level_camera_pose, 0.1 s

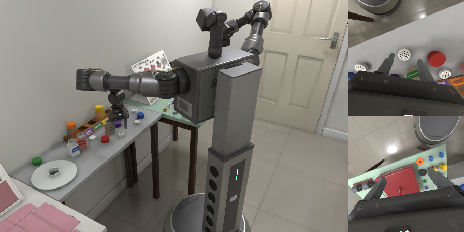R 301 734 1794, 0 100 0, -59 0 -81, 110. L -314 943 1451, 0 100 0, -88 0 -47, 60. Base. Camera 996, 0 51 86, 100 0 0
R575684698500600500441500419110 L421736613500600500412500453060 B500500500

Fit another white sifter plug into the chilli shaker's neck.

R575683698 L422736613500600500412500453060
